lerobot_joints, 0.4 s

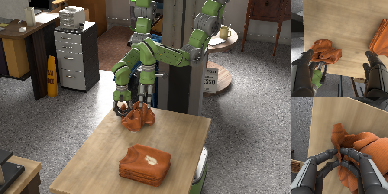R joints 0 -23 32 79 146 107 38, 380 -194 14, 0 1 -100, -31 95 1, 1, tips 18 -9 143, 18 8 142, -18 9 143, -18 -7 143. L joints -30 21 3 95 105 165 -35, 467 -28 191, 0 0 -100, 98 18 0, 126, tips 18 74 147, 18 -74 147, -18 -74 147, -18 74 147. Torso joints 820. Base. Camera 1812 428 1024, -82 -28 -50, -33 94 1
{"right_j1.pos": -0.4, "right_j2.pos": -23.4, "right_j3.pos": 32.3, "right_j4.pos": 79.4, "right_j5.pos": 146.5, "right_j6.pos": 106.8, "right_j7.pos": 38.1, "right_grip.pos": 0, "right_thumb_x.pos": 18.4, "right_thumb_y.pos": -9.1, "right_thumb_z.pos": 143.1, "right_index_x.pos": 18.4, "right_index_y.pos": 7.5, "right_index_z.pos": 142.2, "right_middle_x.pos": -18.4, "right_middle_y.pos": 9.3, "right_middle_z.pos": 142.6, "right_ring_x.pos": -18.4, "right_ring_y.pos": -6.8, "right_ring_z.pos": 142.7, "left_j1.pos": -30.2, "left_j2.pos": 20.5, "left_j3.pos": 3.4, "left_j4.pos": 94.7, "left_j5.pos": 105.2, "left_j6.pos": 164.6, "left_j7.pos": -34.5, "left_grip.pos": 100, "left_thumb_x.pos": 18.4, "left_thumb_y.pos": 74.0, "left_thumb_z.pos": 146.6, "left_index_x.pos": 18.4, "left_index_y.pos": -74.1, "left_index_z.pos": 146.5, "left_middle_x.pos": -18.4, "left_middle_y.pos": -74.1, "left_middle_z.pos": 146.5, "left_ring_x.pos": -18.4, "left_ring_y.pos": 74.1, "left_ring_z.pos": 146.5, "t1.pos": 819.6, "forward.pos": 0.0, "left.pos": 0.0, "turn_left.pos": 0.0}

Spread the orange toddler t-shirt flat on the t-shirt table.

{"right_j1.pos": -0.3, "right_j2.pos": -23.8, "right_j3.pos": 33.2, "right_j4.pos": 79.9, "right_j5.pos": 145.5, "right_j6.pos": 108.3, "right_j7.pos": 37.3, "right_grip.pos": 0, "right_thumb_x.pos": 18.4, "right_thumb_y.pos": 11.1, "right_thumb_z.pos": 132.7, "right_index_x.pos": 18.4, "right_index_y.pos": -20.6, "right_index_z.pos": 125.8, "right_middle_x.pos": -18.4, "right_middle_y.pos": -19.8, "right_middle_z.pos": 126.0, "right_ring_x.pos": -18.4, "right_ring_y.pos": 22.6, "right_ring_z.pos": 125.3, "left_j1.pos": -30.2, "left_j2.pos": 20.6, "left_j3.pos": 3.3, "left_j4.pos": 94.6, "left_j5.pos": 105.2, "left_j6.pos": 164.6, "left_j7.pos": -34.5, "left_grip.pos": 100, "left_thumb_x.pos": 18.4, "left_thumb_y.pos": 74.0, "left_thumb_z.pos": 146.6, "left_index_x.pos": 18.4, "left_index_y.pos": -74.1, "left_index_z.pos": 146.5, "left_middle_x.pos": -18.4, "left_middle_y.pos": -74.1, "left_middle_z.pos": 146.5, "left_ring_x.pos": -18.4, "left_ring_y.pos": 74.1, "left_ring_z.pos": 146.5, "t1.pos": 819.5, "forward.pos": 0.1, "left.pos": 0.0, "turn_left.pos": 0.0}
